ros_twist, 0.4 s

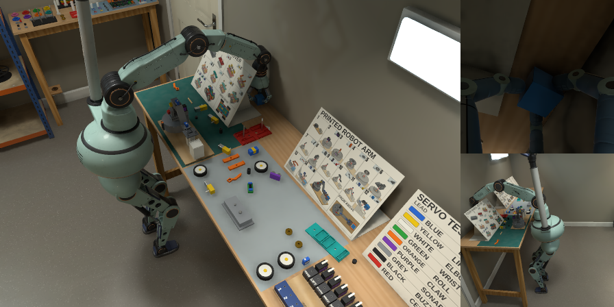R 641 -60 874, 0 0 -100, 99 -15 0, 40, tips 0 -25 133, 26 13 134, -26 13 135. Base. Camera -229 -1352 2008, 34 63 -70, 88 -48 -1

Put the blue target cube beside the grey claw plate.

twist: {linear: {x: 0.000, y: 0.000, z: 0.000}, angular: {x: 0.00, y: 0.00, z: 0.00}}
gripper: {position: 0.045}
thumb: {thumb_x: 0.000, thumb_y: 0.008, thumb_z: -0.002}
index: {index_x: 0.023, index_y: 0.013, index_z: 0.008}
middle: {middle_x: -0.023, middle_y: 0.013, middle_z: 0.008}
cmd_vel: {linear: {x: 0.000, y: 0.000}, angular: {z: 0.000}}
